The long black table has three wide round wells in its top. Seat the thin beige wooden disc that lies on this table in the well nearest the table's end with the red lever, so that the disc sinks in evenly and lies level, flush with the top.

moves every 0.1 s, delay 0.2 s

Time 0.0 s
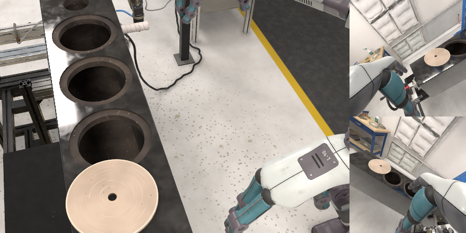C549 R524634450500600500404500471119t521487652i530630654m506630655e554655543 L539635322500600500596500529119t521513652i530370654m506370654e621662271

hold
Lt509495502i500496498m500499500
Lt546468501i502482492m500489498
Lt571431484i504471484m500472494
Lt562401459i506465476m500458485
Lt514394442i506471475m501456475
Lt480423454i504479480m501470479
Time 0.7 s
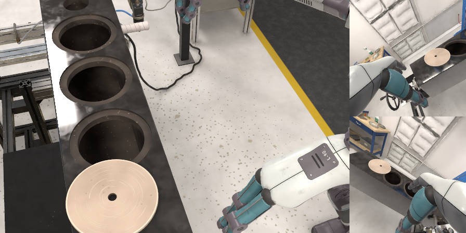C549 R524634450501600500404500471119t521487652i530630654m506630655e554655543 L539635322500600500596500529109t567484653i532353646m506357653e621662271

Lt477462476i502492492m500488490
Li499500500m500501501
Lt497509507i491528521m499533521
Lt491526516i489570531m499589520
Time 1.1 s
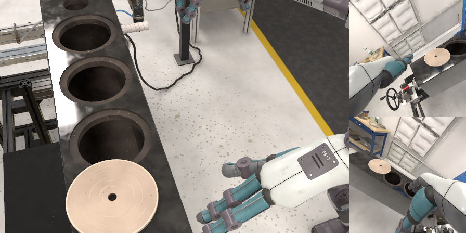C549 R524634450501600500404501471119t521487652i530630654m506630655e554655543 L539635322500600500596500529037t580377594i537328626m506313628e621662271

Lt478543515i491596523m501620477
Lt463553501i497575507m503593444
Lt466543492i500537497m503541446
Lt476528492
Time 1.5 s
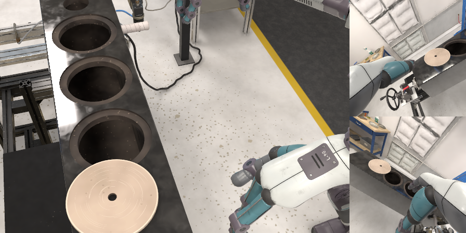C549 R524634450501600500404501471119t521487652i530630654m506630655e554655543 L539635322500600500596500529000t567399609i525397659m506405648e621662271

Lt489509494m500501493
Lt496502496i500505499
L495502502t498501498i500505499m500500499e500496500
L487504506e501491499
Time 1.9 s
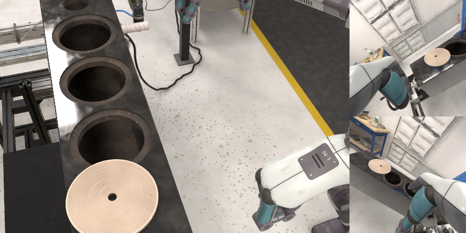C549 R524634450501600500404501471119t521487652i530630654m506630655e554655543 L539635322500600500596500529000t532444603i525434656m509446594e621662271

L476509512t498501498e501483499
L464513517i500503499e497476502
L456517520e492472506
L451518522i500501500e486478510
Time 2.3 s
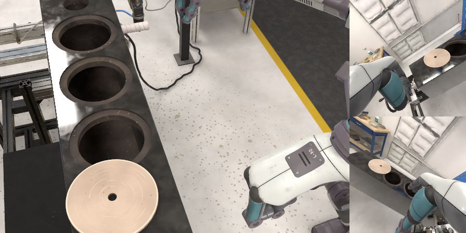C549 R524634450501600500404500471119t521487652i530630654m506630655e554655543 L533638325500600500596500529000t530446601i526439654m509446593e620655272

L451520522e477492516
L450521523e469502522
L450523523e469508523
L450524523
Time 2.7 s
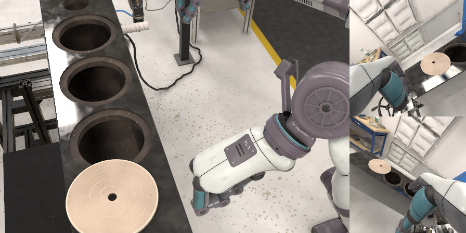C549 R524634450501600500404500471119t521487652i530630654m506630655e554655543 L514645334501600500596499529000t530446600i526440654m509446593e611650278

L452525522
L453527522
L454529521
L455532521e477510525
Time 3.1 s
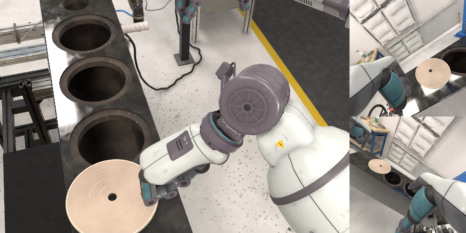C549 R524634450501600500404501471119t521487652i530630654m506630655e554655543 L496653341501600500596499529000t530446600i526440654m509446593e602652286

L458536520e478515525
L463539518e480521524
L472542513500501501500e486526518
L481540508
